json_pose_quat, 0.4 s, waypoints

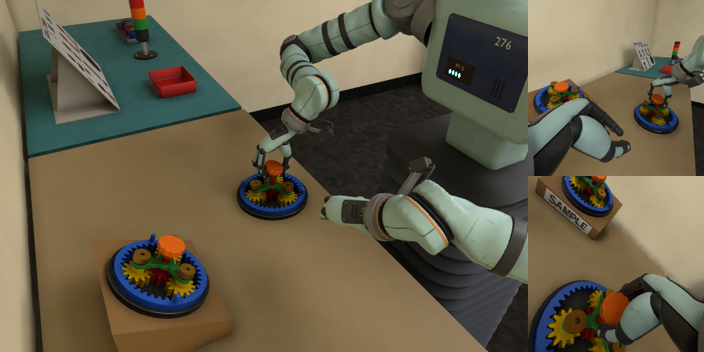R 418 -180 74, -2 0 -100, 97 -24 -2, 27, tips 12 16 105, 18 56 106, 4 55 105. L 421 78 159, -40 -56 -73, -81 58 0, 3, tips 12 -28 104, 13 -51 105, 5 -37 62. Base. Camera 765 490 620, -35 -72 -60, -90 44 0
{"right": {"position": [0.418, -0.180, 0.074], "rotation": [0.007, -0.788, -0.615, 0.006], "gripper": 0.027, "thumb": [0.012, 0.016, 0.105], "index": [0.018, 0.056, 0.106], "middle": [0.004, 0.055, 0.105]}, "left": {"position": [0.421, 0.078, 0.159], "rotation": [0.327, 0.426, -0.827, 0.169], "gripper": 0.003, "thumb": [0.012, -0.028, 0.104], "index": [0.013, -0.051, 0.105], "middle": [0.005, -0.037, 0.062]}, "base": [0.000, 0.000, 0.000]}

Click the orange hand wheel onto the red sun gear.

{"right": {"position": [0.417, -0.181, 0.074], "rotation": [0.029, -0.724, -0.689, 0.028], "gripper": 0.025, "thumb": [0.013, 0.018, 0.105], "index": [0.017, 0.055, 0.105]}, "left": {"middle": [0.006, -0.037, 0.062]}}
